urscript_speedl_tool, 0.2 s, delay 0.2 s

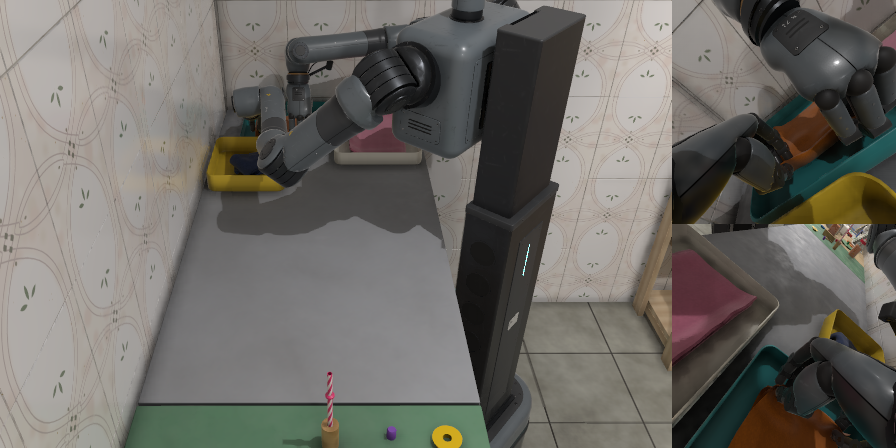R -89 878 1706, 0 97 26, 0 26 -97, 0, tips 16 42 121, 25 58 123, 6 59 123, -14 59 121. L -210 879 1704, 0 97 26, 0 26 -97, 1, tips 17 -40 121, 24 -57 124, 6 -58 124, -13 -57 121. Base. Camera 1734, 0 58 82, 100 0 0

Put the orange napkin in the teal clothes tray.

speedl(in_tool([0.000, 0.000, -0.003, 0.00, 0.00, 0.00]), a=5) # right
rq_move(190) # right
set_thumb([-0.002, 0.016, 0.000]) # right
set_index([0.000, 0.000, 0.000]) # right
set_middle([0.000, 0.000, 0.000]) # right
set_ring([0.000, 0.000, 0.000]) # right
speedl(in_tool([-0.001, -0.003, -0.001, 0.00, 0.00, 0.00]), a=5) # left
rq_move(195) # left
set_thumb([0.000, -0.011, 0.001]) # left
set_index([-0.003, 0.008, 0.003]) # left
set_middle([0.000, 0.005, 0.000]) # left
set_ring([0.000, 0.000, 0.000]) # left
set_base([0.000, 0.000, 0.00])
